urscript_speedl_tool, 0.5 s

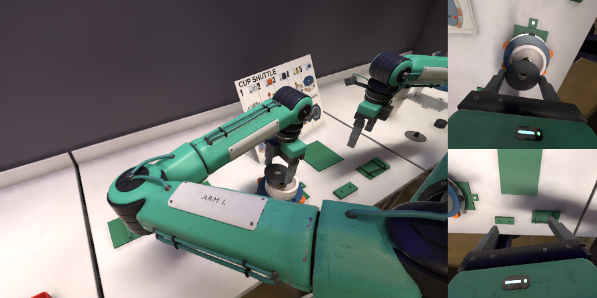R 423 449 611, 0 100 0, 73 0 68, 110. L 155 489 497, 0 100 0, 51 0 -86, 75. Base. Camera 1471, 0 64 77, 100 0 0

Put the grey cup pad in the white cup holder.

speedl(in_tool([0.000, 0.000, 0.000, 0.00, 0.00, 0.00]), a=5) # right
rq_move(0) # right
speedl(in_tool([0.028, 0.017, 0.041, 0.00, 0.00, 0.00]), a=5) # left
rq_move(95) # left
set_base([0.000, 0.000, 0.000])
